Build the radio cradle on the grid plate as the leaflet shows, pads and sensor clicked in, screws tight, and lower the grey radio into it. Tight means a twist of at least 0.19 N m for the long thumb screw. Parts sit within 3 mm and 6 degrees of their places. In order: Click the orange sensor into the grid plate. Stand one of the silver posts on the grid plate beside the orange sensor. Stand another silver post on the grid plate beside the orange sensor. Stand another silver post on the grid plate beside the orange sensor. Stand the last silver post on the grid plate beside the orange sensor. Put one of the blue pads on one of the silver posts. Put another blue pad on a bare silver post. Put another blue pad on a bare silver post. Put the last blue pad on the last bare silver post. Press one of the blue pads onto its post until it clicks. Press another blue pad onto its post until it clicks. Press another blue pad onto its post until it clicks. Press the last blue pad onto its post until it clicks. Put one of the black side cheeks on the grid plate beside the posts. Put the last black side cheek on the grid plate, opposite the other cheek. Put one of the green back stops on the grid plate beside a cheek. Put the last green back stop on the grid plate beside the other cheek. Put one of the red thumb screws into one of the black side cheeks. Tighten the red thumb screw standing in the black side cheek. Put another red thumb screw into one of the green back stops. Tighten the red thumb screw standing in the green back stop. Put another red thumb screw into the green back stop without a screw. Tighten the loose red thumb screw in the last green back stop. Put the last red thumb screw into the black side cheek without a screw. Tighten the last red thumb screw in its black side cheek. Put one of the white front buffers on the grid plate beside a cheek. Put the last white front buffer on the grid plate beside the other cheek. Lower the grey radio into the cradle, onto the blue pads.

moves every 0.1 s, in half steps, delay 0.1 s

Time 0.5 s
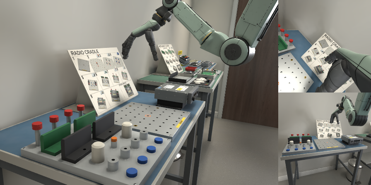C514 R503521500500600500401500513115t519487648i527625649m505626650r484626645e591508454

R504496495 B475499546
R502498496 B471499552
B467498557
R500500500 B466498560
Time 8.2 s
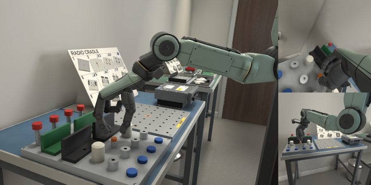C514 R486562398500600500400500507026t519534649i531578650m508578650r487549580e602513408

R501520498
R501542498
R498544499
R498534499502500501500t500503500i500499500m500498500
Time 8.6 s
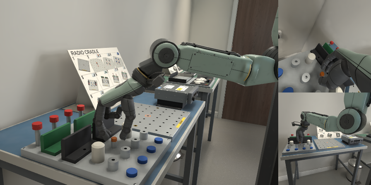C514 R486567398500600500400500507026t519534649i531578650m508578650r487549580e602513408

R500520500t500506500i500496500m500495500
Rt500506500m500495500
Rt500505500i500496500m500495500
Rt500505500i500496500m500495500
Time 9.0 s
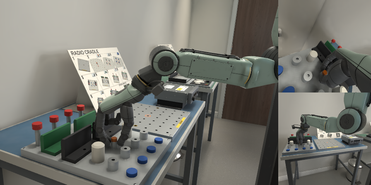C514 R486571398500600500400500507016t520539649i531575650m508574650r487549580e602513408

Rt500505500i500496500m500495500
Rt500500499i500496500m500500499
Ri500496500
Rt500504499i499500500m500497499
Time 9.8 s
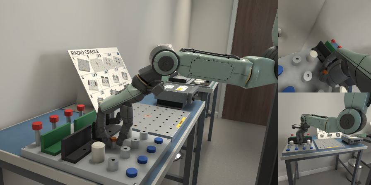C514 R486571398500600500400500507009t520543649i531570650m508571650r487549577e602513408

Rr500500497
Rm500491496r500500497
Ri499493498r500501497
Rt501515495r500501497
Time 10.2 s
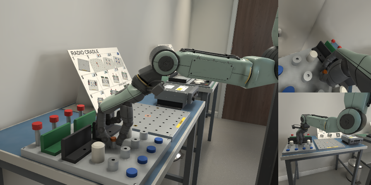C514 R486571398500600500400500507008t520543649i531570650m508571650r487549572e602513408

Rr500501497
R500496500t501516495m499490496r500501497
R500478500
R502456505500502500500t501517494m499490495r500501498
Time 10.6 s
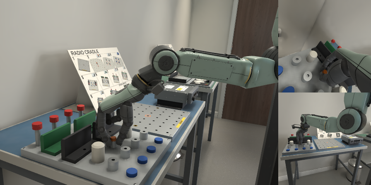C514 R486570398500600500400500507008t520543649i531570650m508570650r487550569e602513408

R510440526500508500500i499493497m500490495
R523436552500514500500t501518494i498492497m500489495r500501499
R533444581500524500500t501519494
R542456607500532500500
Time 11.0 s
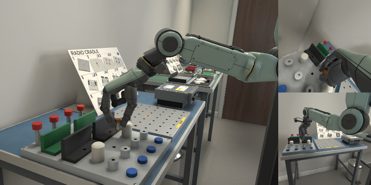C514 R490556409499600500402499518007t520543649i530570649m508570650r487552567e606513408

R547472618502534501500
R548486623502534501500
R549496623503536499500
R549504623504536500500
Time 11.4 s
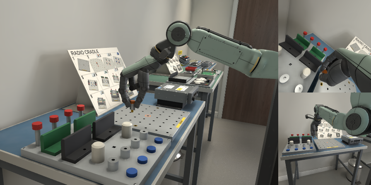C514 R499552432498600500408498540007t520544649i530570650m508570650r487552567e612513407

R549514623504536500500
R547524618503536499500
R541538602503530499500
R533550583504524500500
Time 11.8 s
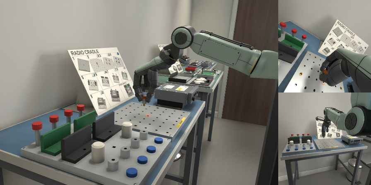C514 R511557460498600501423498564007t520544649i530570650m508570650r487552567e613513404

R519554550504516500500
R508550521t500518493m499488494
R502530505
hold
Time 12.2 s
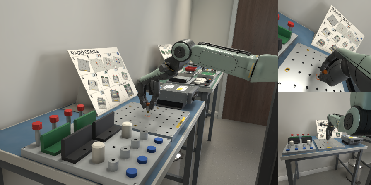C514 R513566467499600502428497569007t520544649i530570650m508570650r487552567e612513404

hold
hold
R500502500t501520493m500490496
R500506500
R500510500
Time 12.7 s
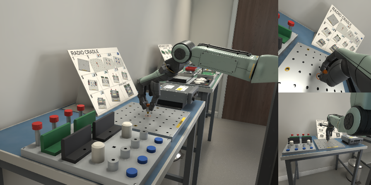C514 R513567467498600503428497569007t520544648i530570650m507570650r487552567e613513403

R500510500
R500508500
R500508500501500498500
R502508501
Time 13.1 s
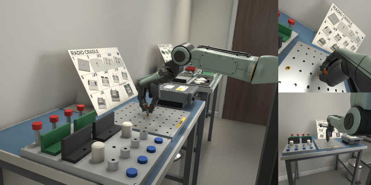C514 R513569467498600503428497569007t520544648i530570650m508570650r487552567e613513403

R500506500498500499500
R500506500498500499500
R499506502
hold
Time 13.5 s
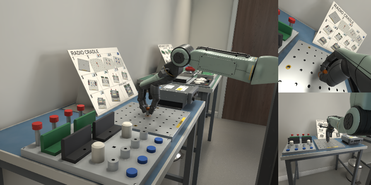C514 R513570467500600502428498569007t520544648i530570650m508570650r487552567e612513404

R500500500
hold
hold
hold
R500504500
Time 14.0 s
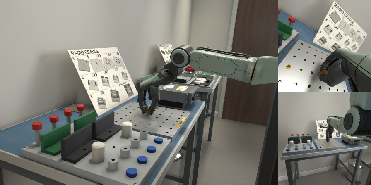C514 R513571467500600502428498569007t520544648i530570650m508570650r487552567e612513404

R500508500
R500510500
R502514501
R502518501
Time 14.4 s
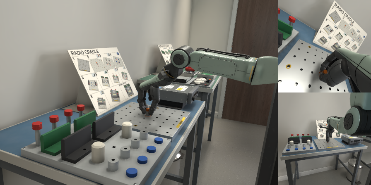C514 R513571467499600503428498569007t520544648i530570649m508570650r487552567e612513404

R500522500499500497500
R500524500
R502522501
R503516499
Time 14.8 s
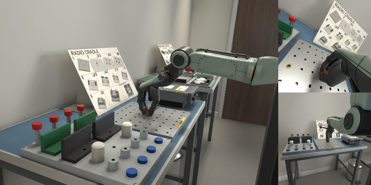C514 R513572467499600503428498569007t520543649i530569649m508569649r487552567e612513404

R503512499498500499500
R503508499
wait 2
R500500500500500500500
hold
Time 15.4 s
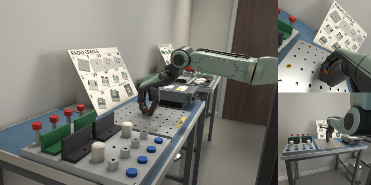C514 R513572467499600502428498569007t520543648i530569649m508570650r487552567e612513404

hold
hold
R500500500
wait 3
R500504500t501516495i499494498m500492497
R502510501t500506498i500498499m500497499
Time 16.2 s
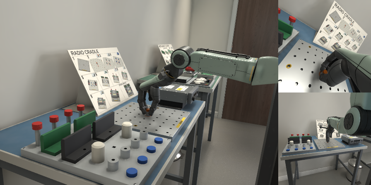C514 R513572467499600503428498569007t520543649i530570649m508570650r487552567e612513404

Rt500499500i500501500m500501500
hold
Ri500501500m500501500
Rt500499500i500501500m500501500
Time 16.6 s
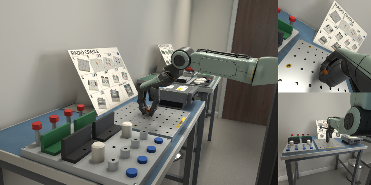C514 R513572467499600503428497569011t520542649i531571650m508571650r487552567e612513404

Rt500501500i499500500m500500499
R501490498t500497500i499503500m500504500
R501470498t499491500i500508500m500508500r500498504
R499456488500504500500t499490500i500511500m500510500r500498506
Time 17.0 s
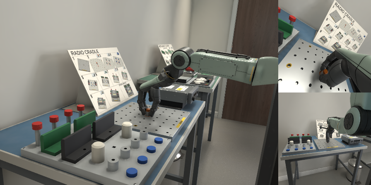C514 R514572467499600502428498569013t520541649i530573650m508573650r487552567e613513403

R497452472498508499500i500507500m500505500r500499506
R495460447498514499500i500501500r500499507
R492472426498520499500r500499506
R489482414498524499500r500499505
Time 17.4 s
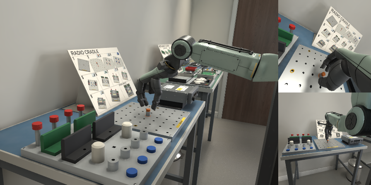C514 R513562461499600502433498574031t519532649i530582650m508581650r487550575e615513403

R488488411498524499500
R490494412498524499500
R490496412496524498500m501500500
R488500405496526498500
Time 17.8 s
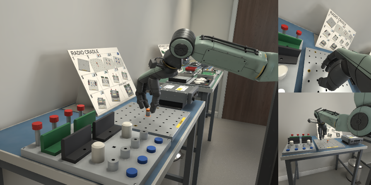C514 R511559442499600502447498585031t519531649i530581650m508581650r487549580e616513407

R488502405496526498500
R488504411496524498500
R492508422496520498500
R494514445496514498500
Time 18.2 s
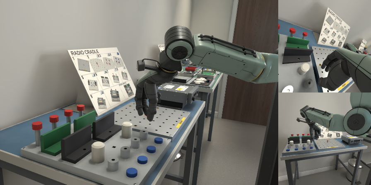C514 R509559422500600501465499594031t519531649i530581650m509581650r487549580e608513408

R496522470496508498500
R499518488
hold
R499500497498500499500
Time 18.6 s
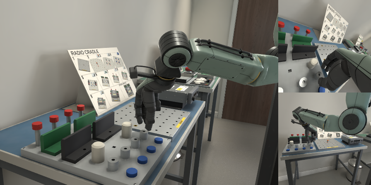C514 R508563414500600500472500596031t519531649i530581650m509581650r487549580e604513408

hold
R500502500
R497518501
R497534501500502500500
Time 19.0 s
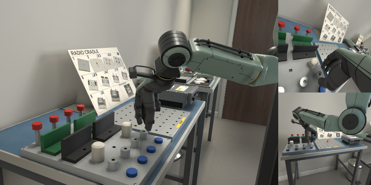C514 R508563413501600499472501596031t519531649i530581650m509581650r487549580e603513407

R497538501
R496534498t500502500m500498500
R498520499t500505500i500496500m500495500
Rt500505500m500495500
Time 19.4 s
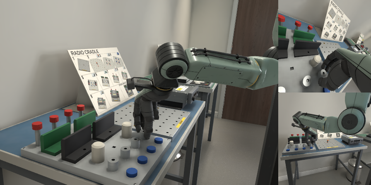C514 R507571413501600499473501596029t519532649i530581650m509580650r487549580e603513407

Rt500505500i500496500m500495500
Rt500504500i500496500m500495500
Rt500499500i500496500m500499500
Ri500495500
Rt500506499i500499500m499497499
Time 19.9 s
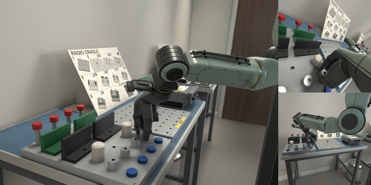C514 R507571413501600499473501596020t519536649i530575650m509575651r487549580e603513407

Rt501514497i500497499m499493498r500500497
R500498500t501514496i499497498r500500496
R501484503t501514496i499495498m500492497
R501466507i499494498r500500497
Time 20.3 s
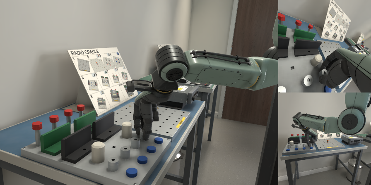C514 R507571413501600499473501596018t520538649i531575650m508575651r487549577e603513407

R500460529500496500500m500491496r500500497
R499466555500494500500t501514496r500500497
R500476583500492500500t501515496i499493498r500501497
R499484603502488501500t501517495i499492498m499490496r500501497
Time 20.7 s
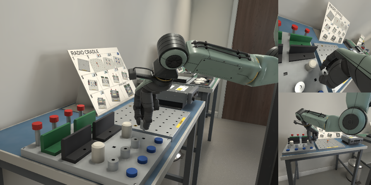C514 R507564420501600499470501595017t520538649i531574650m508575650r487549573e605513408

R502490611502488501500t501518494i499492497r500501497
R502492611502488501500r500501497
R501496610504488502500
R501500610504488502500i498492498m500489496r500501498
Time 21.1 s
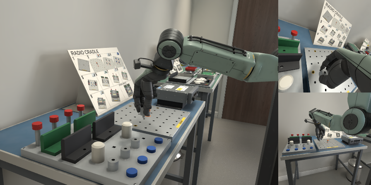C514 R508561443501600498462502592016t520539648i531574649m508575650r487550569e607513408

R501502608502488501500
R500506607502488501500
R500510597504490502500
R501512580504492502500
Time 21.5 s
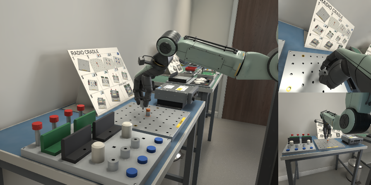C514 R508562467501600498453502588017t520539648i531574650m508575650r487551567e603513409

R502518554
R499524530502498501500
R499524513502498501500
hold
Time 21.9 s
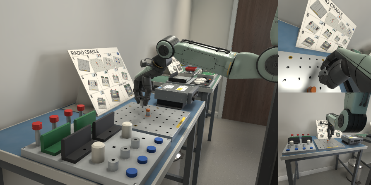C514 R508566481501600499449501586017t520539648i531574650m508575650r487551567e599513412

R500502500
hold
hold
R501502498
R503506497
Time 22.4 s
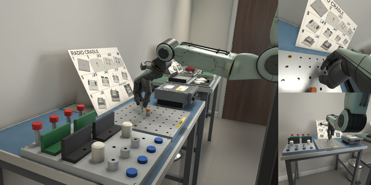C514 R508567481500600500449500586017t520539648i531574650m508575650r487551567e600513411

R503510497
R503510499
R501508498502500501500
R500506500
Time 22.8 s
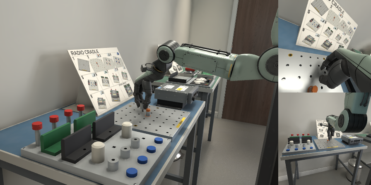C514 R508569480500600500449500586017t520539648i531574650m508575650r487551567e600513411

R500506500
R500510500
R498510499
R500508500
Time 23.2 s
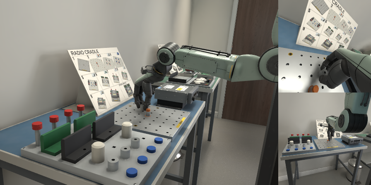C514 R508571480500600501449499586017t520539648i531574650m508575650r487551567e601513411

R500506500
R501504498
hold
hold
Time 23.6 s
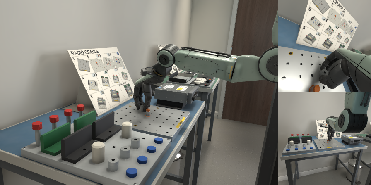C514 R508572480500600501449499586016t520539648i531574650m508574650r487551567e601513411

Rt501514496i499494498m500492497r500501500
Rt500505499i500498499m500497499r500501500
Rt500499500i500501500m500501500r500499500
Rr500499500
Rt500499500i500501500m500501500
R500502500i500501500
Rt500497500i500503500m500503500
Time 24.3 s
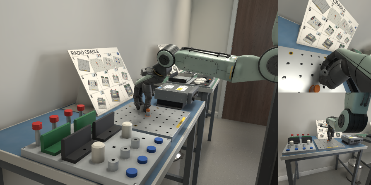C514 R508572480500600501449499586020t520537649i531576650m508577651r487551567e601513411

R500490500
R500472500t500496500i500504500m500505499r500499504
R500456491i500502500m500503499r500499506
R497446472498496499500m500501500r500498509
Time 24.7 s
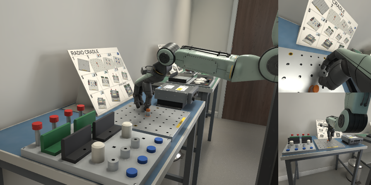C514 R508569480500600501449499586027t519534649i531579650m508580650r487550568e601513411

R494448445498488499500r500499507
R492456415500480500500m500499500r500499505
R491468390500476500500r500500503
R489478379498474499500
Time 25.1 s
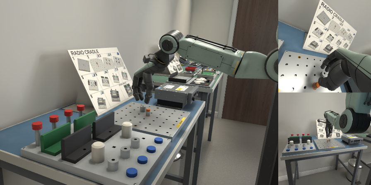C514 R507558469500600501442499581030t519532649i531580650m508581650r487548578e605513408

R488486376497472501500
R488494376497472501500
R489498374498472499500
R490500372496472498500
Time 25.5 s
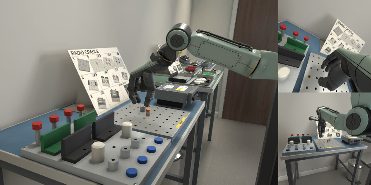C514 R505555442499600501427499568029t519532649i531580650m508581650r487549579e613513406

R489504374496472500500
R489510379496472500500
R491516390496476498500
R492520411498480499500
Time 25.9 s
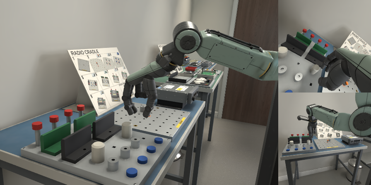C514 R503555415500600501414499551029t519532649i531580650m508581650r487549579e616513409

R494524436497484501500
R497532463
R499530482497496501500
R501516494
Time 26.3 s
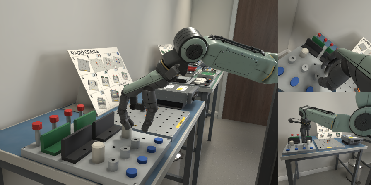C514 R501561400500600501409499542029t519532649i531580650m508581650r487549579e614513410

hold
R500500500498500499500
hold
hold
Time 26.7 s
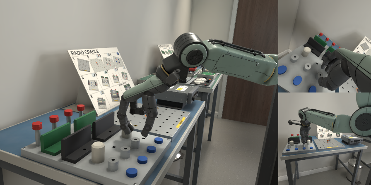C514 R502563399500600500409500541029t519532649i531580650m508581650r487549579e615513410

R497520501
R497538501
R497540501
R500532500t500502500i500499500m500498500
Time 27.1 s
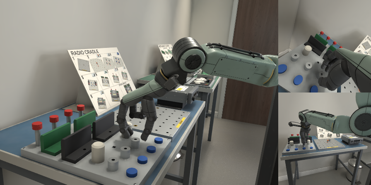C514 R501567399500600500409500541029t519532649i531580650m508581650r487549579e614513410

R500518500t500505500i500495500m500495500
R500506500500502500500m500495500
Rt500504500i500495500m500495500
R500498500500500500500t500499500i500495500m500495500
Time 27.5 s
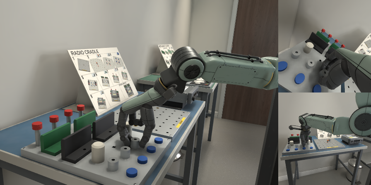C514 R501571399500600500409500541022t520536649i531576650m508577650r487549579e614513410

R500498500500498500500t500499500i500495500m500500499
R500500500t500506499i499499500m500498499
Rt501515497i499498499m500496498r500500497
Rt502516496i499496498m500494498r500500496
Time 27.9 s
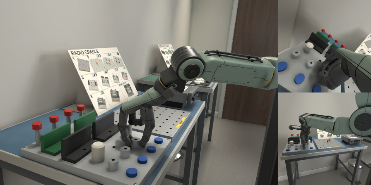C514 R501571399500600500409500541020t519535649i531573650m508575650r487549579e614513410

R500496500t501513496m500493497
R501480503t501514496i499492498m500491497r500500497
R503462512r500500497
R513462539502502496500m499491497r500500497
